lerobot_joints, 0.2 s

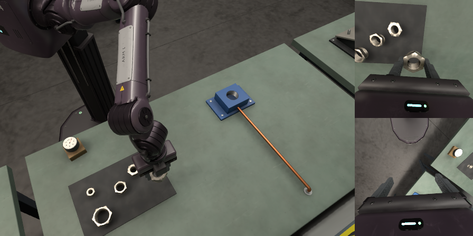R joints 147 8 -102 94 -84 56 173, 376 23 1197, 0 0 -100, 0 100 0, 110. L joints -11 116 -19 81 -63 30 134, 363 636 946, 0 0 -100, -74 67 0, 52. Torso joints 700. Base. Camera 598 790 1642, -52 -20 -83, -35 94 0
{"right_j1.pos": 146.9, "right_j2.pos": 8.2, "right_j3.pos": -102.2, "right_j4.pos": 94.2, "right_j5.pos": -83.8, "right_j6.pos": 55.7, "right_j7.pos": 172.8, "right_grip.pos": 100, "left_j1.pos": -10.8, "left_j2.pos": 116.4, "left_j3.pos": -19.0, "left_j4.pos": 80.9, "left_j5.pos": -63.2, "left_j6.pos": 30.0, "left_j7.pos": 134.3, "left_grip.pos": 47, "t1.pos": 700.2, "forward.pos": 0.0, "left.pos": 0.0, "turn_left.pos": 0.0}

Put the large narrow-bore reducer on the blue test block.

{"right_j1.pos": 147.0, "right_j2.pos": 8.1, "right_j3.pos": -102.2, "right_j4.pos": 94.1, "right_j5.pos": -83.8, "right_j6.pos": 55.8, "right_j7.pos": 172.8, "right_grip.pos": 100, "left_j1.pos": 3.6, "left_j2.pos": 118.6, "left_j3.pos": -34.0, "left_j4.pos": 84.5, "left_j5.pos": -62.9, "left_j6.pos": 30.9, "left_j7.pos": 132.0, "left_grip.pos": 38, "t1.pos": 699.8, "forward.pos": -0.1, "left.pos": 0.1, "turn_left.pos": 0.0}
